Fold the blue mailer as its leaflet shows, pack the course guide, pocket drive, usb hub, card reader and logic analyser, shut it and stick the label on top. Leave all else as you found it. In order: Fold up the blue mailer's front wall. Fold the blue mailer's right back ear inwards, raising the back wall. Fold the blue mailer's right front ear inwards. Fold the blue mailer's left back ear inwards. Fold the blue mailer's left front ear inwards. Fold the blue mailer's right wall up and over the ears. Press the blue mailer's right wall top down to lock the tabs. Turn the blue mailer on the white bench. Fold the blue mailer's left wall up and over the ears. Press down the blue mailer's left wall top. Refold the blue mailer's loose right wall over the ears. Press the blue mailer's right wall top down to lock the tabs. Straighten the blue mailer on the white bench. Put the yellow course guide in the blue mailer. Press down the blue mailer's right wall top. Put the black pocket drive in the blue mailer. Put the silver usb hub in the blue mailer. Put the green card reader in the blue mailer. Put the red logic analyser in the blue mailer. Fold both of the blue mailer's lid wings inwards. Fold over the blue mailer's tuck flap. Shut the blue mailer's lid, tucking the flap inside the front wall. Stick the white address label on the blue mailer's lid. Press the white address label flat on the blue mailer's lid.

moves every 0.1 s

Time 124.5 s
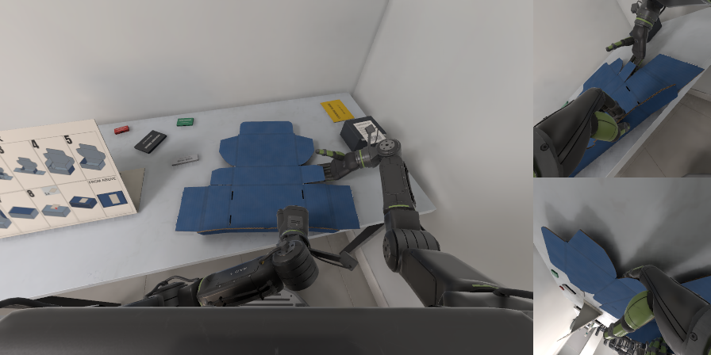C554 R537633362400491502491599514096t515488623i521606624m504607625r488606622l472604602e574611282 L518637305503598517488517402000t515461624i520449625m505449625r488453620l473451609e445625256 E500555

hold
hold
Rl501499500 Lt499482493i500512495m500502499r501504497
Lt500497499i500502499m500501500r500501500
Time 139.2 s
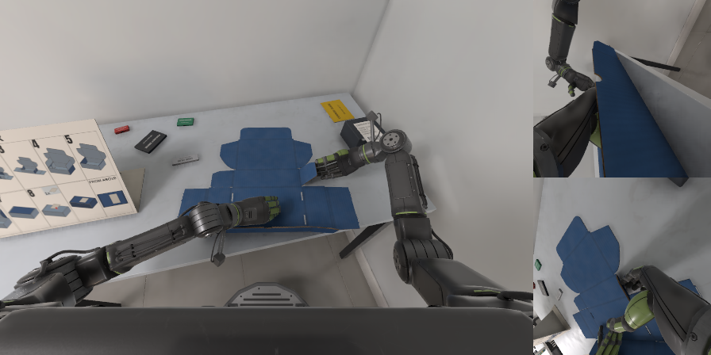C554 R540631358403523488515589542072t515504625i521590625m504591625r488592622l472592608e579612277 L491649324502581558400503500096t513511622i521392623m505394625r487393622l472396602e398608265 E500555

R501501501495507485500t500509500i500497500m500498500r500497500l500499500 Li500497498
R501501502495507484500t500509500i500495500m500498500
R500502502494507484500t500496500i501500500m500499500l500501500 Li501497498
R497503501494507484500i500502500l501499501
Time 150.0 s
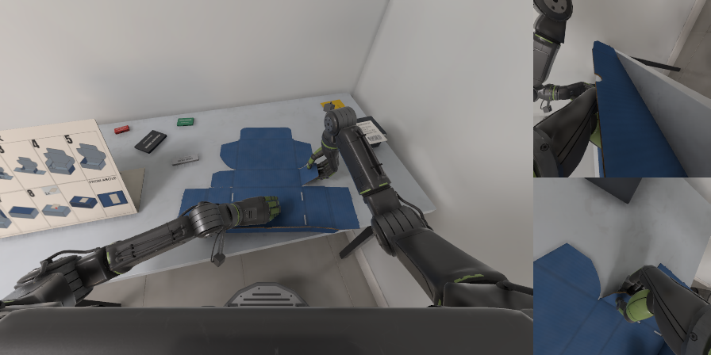C554 R536642362439579499579561501000t516543620i521556623m504557623r488558621l472560609e569605291 L491649324502581558400503500096t513511622i521392623m505394625r487393622l472396602e398608265 E500555

Rt500500501i500493499m500498501
Rm500497500r500496500l500496500
Rt500501500i500496499m500498500r500498499l500496500
R499499499t500499501i500497500
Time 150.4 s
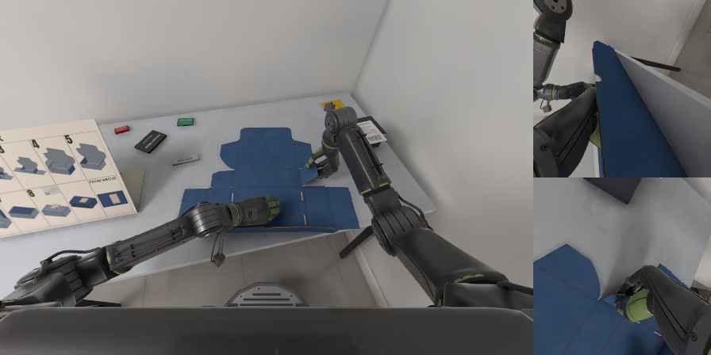C554 R536641362439579499579561501000t516539622i521554624m504555624r487555622l472554610e569605291 L491649324502581558400503500096t513511622i521392623m505394625r487393622l472396602e398608265 E500555

Rt500502500
Rt501515494i499490496m500496499 Li500496498
Rt503528485i499484492m500492496r501496498
Rt504531483i499482491m500491496r501495498
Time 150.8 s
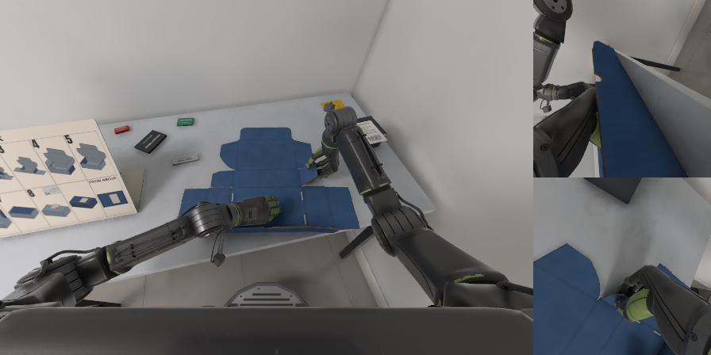C554 R536641362439579499579561501000t517541622i524552624m504553624r488554621l472554610e569605291 L491649324502581558400503500096t513511622i521392623m505394625r487393622l472396602e398608265 E500555

Rt504531483i497481491m501491496l501497499
Rm501490496r500497499 Li501497498
Rt504531483i499480491r500496498
Ri499480490
Li502497498
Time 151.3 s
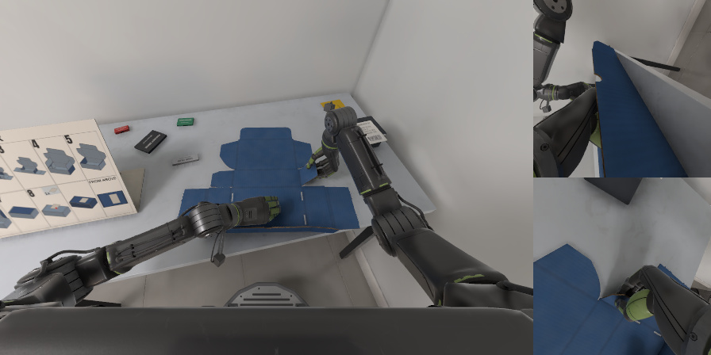C554 R536641362439579499579561502000t516541622i522552625m504553624r488553621l472553609e569605291 L491649324502581558400503500096t513511622i521392623m505394625r487393622l472396602e398608265 E500555

Lt507497501
hold
R500499498501500501500t504532482r501497499
R499497497504499501500
R499495495506498500500
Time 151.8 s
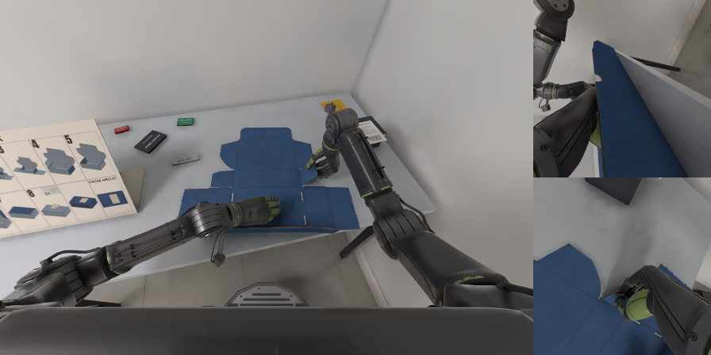C554 R536641362438579502579562505000t517541622i522553625m504553624r488553621l473552609e570606290 L491649324502581558400503500096t513511622i521392623m505394625r487393622l472396602e398608265 E500555

R499494493508497500500 Li501496498
R500493492510497500500e513508485
R500492491511497500500i497478489r500498499
R499492491512496500500
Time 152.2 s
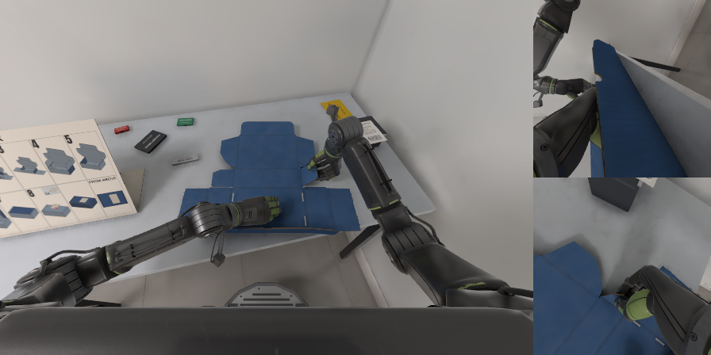C554 R536638359439578511579559518000t517541622i521554625m504553624r488552621l473551609e574609284 L491649323503581558400503500096t513511622i522392623m505394625r487393622l472396602e398608265 E500555

R499493491512496499500
R499493490512496499500 Li500497498
R499493489513496499500i498476487r500498499
R499494488513496499500 Li500498499
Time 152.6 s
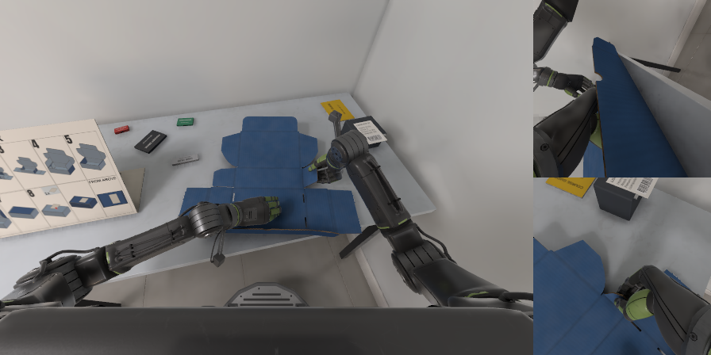C554 R536636356440577522579552532000t518541622i521554626m504552624r488550620l473551609e579613275 L491649323503581558400504500096t513510622i522391623m505394625r487393622l472396602e398608265 E500555

R499495487513496499500
R499495489511497499500
Li500499499
Ri498475487m501493496
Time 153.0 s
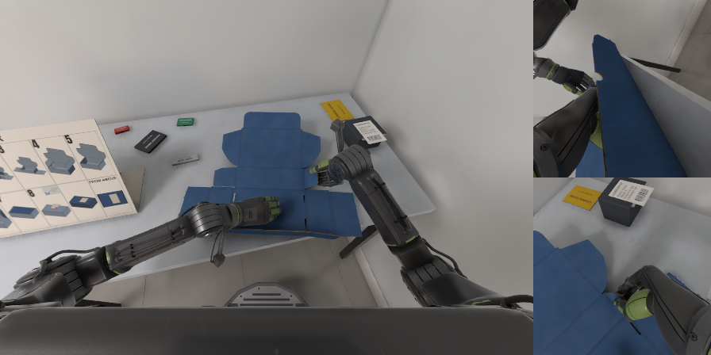C554 R537635353441575529579547540000t518541622i521555625m504551624r488550619l473551609e583615268 L491649323503581558400504500096t513510622i521391623m505394625r487393622l472396602e398608265 E500555

hold
Lt506498500i500499499
R498498498 Li500499499
Li500500499
L498505500
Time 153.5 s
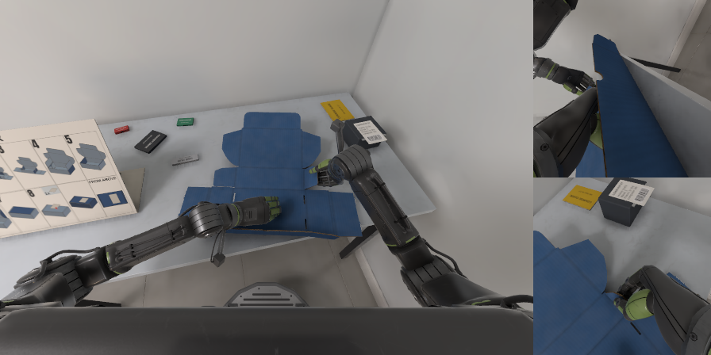C554 R537635353441575529579547540000t518541622i520555625m504552624r488550619l473551609e583615268 L491649323503581558400504500096t514510622i521392623m505394625r487393622l472396602e398608265 E500555

hold
Rt501531482m500493497
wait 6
Li500500499
Rt500531482
Lt505498501
hold
hold
Li501499499
hold
